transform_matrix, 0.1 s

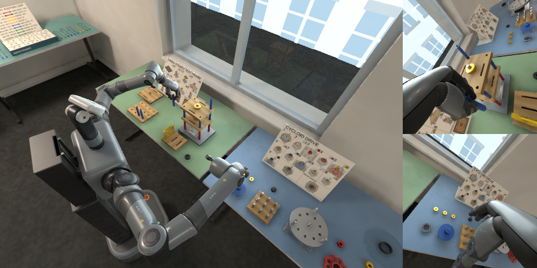R 538 -360 305, 0 0 -100, 100 0 0, 96, tips 17 -13 122, 29 106 123, 6 107 125, -18 107 121. L 542 274 322, 0 2 -100, -88 48 1, 6, tips 17 -34 123, 24 -54 124, 6 -58 125, -14 -43 57. Base. Camera 140 -670 1207, 35 52 -78, 85 -52 3
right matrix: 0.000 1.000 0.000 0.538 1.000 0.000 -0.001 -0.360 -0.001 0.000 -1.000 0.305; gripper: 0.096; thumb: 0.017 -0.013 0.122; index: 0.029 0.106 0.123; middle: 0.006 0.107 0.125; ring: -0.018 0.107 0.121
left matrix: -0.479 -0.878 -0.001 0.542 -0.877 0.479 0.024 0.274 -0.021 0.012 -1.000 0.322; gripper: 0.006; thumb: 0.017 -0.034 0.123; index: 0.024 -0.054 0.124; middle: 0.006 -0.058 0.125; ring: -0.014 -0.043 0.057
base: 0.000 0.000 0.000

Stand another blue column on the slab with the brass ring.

right matrix: 0.000 1.000 0.000 0.538 1.000 0.000 0.000 -0.360 0.000 0.000 -1.000 0.305
left matrix: -0.479 -0.878 0.011 0.567 -0.877 0.479 0.023 0.229 -0.025 0.001 -1.000 0.339; gripper: 0.000; thumb: 0.017 -0.047 0.120; index: 0.024 -0.051 0.122; middle: 0.006 -0.049 0.120; ring: -0.013 -0.043 0.056
